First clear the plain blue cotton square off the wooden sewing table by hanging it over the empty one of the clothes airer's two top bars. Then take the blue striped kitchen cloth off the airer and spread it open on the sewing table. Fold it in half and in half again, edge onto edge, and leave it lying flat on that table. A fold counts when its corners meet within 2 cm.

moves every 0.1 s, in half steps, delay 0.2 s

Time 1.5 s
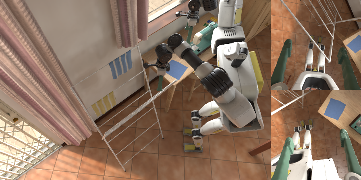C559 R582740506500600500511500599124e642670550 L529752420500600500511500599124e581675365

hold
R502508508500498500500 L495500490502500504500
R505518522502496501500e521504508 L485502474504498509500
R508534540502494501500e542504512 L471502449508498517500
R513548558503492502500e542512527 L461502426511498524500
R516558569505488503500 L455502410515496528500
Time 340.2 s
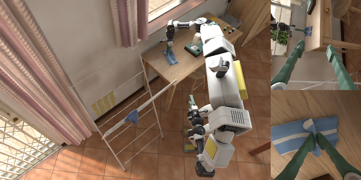C559 R577900616502600493476508597003e637795597 L610879457500528596509596472062e607857305

hold
hold
hold
hold
hold
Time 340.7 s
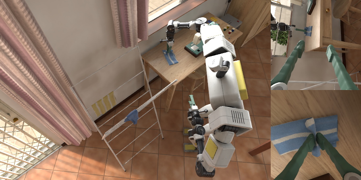C559 R577900616502600493476507597003e637795597 L610880457500528596509596472062e607857305

hold
hold
hold
hold
hold
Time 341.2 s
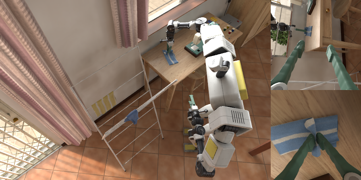C559 R577900616502600493476507597003e637795597 L610880457500528596509596472062e607857305

hold
hold
hold
hold
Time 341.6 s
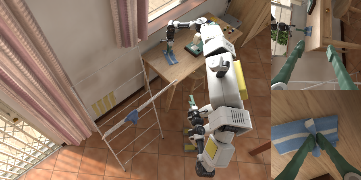C559 R577900616502600493476507597003e637795597 L610880457500528596509596472062e607857305

hold
hold
hold
hold
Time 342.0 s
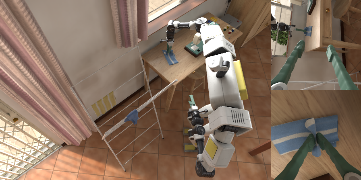C559 R577900616502600493476507597003e637795597 L610880457500528596509596472062e607857305

hold
hold
hold
hold
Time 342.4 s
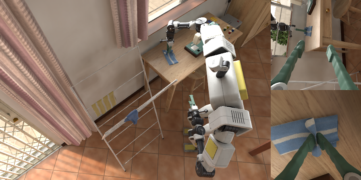C559 R577900616502600493476507597003e637795597 L610880457500528596509596472062e607857305

hold
R500500500500500500500
hold
hold
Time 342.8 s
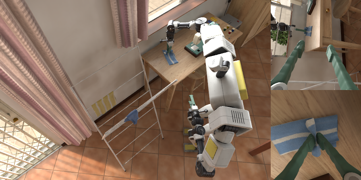C559 R577900616502600493476507597003e637795597 L610880457500528596509596472062e607857305

hold
hold
hold
hold
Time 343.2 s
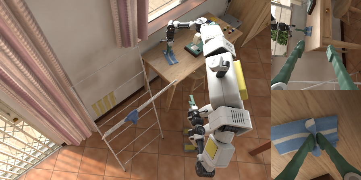C559 R577900616502600493476507597003e637795597 L610880457500528596509596472062e607857305

hold
hold
hold
hold
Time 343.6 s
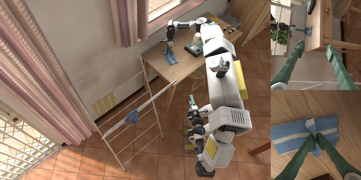C559 R577900616502600493476507597003e637795597 L610880457500528596509596472062e607857305

hold
hold
hold
hold
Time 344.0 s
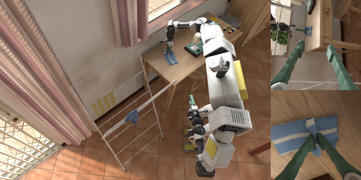C559 R577900616502600493476507597003e637795597 L610880457500528596509596472062e607857305

hold
hold
hold
hold
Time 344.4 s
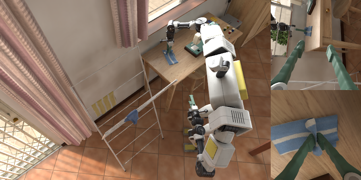C559 R577900616502600493476507597003e637795597 L610880457500528596509596472062e607857305

hold
hold
hold
hold
hold
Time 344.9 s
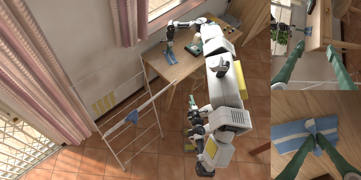C559 R577900616502600493476507597003e637795597 L610880457500528596509596472062e607857305

hold
hold
hold
hold
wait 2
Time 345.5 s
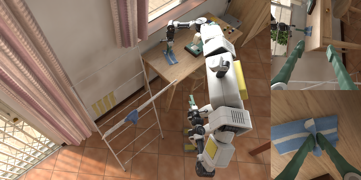C559 R577900616502600493476507597003e637795597 L610880457500528596509596472062e607857305

hold
hold
hold
hold
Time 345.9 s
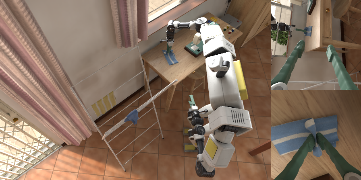C559 R577900616501600494476507597003e637795597 L610880457500528596509596472062e607857305

hold
hold
hold
hold
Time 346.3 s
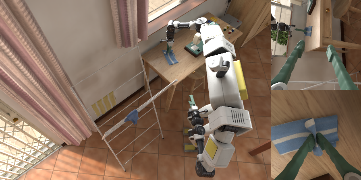C559 R577900616502600493476507597003e637795597 L610880457500528596509596472062e607857305

hold
hold
hold
hold
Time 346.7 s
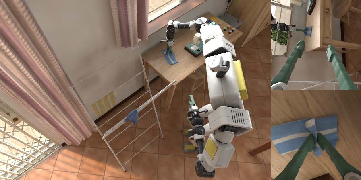C559 R577900616502600493476507597003e637795597 L610880457500528596509596472062e607857305

hold
hold
hold
hold
hold
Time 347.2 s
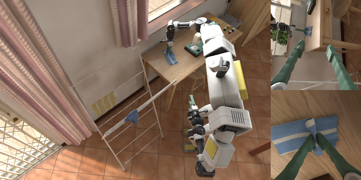C559 R577900616502600493476507597003e637795597 L610880457500528596509596472062e607857305

hold
hold
hold
hold
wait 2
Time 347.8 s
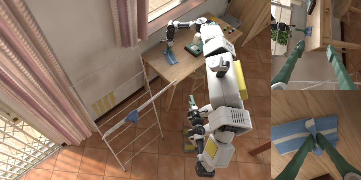C559 R577900616502600493476507597003e637795597 L610880457500528596509596472062e607857305

hold
hold
hold
hold
hold
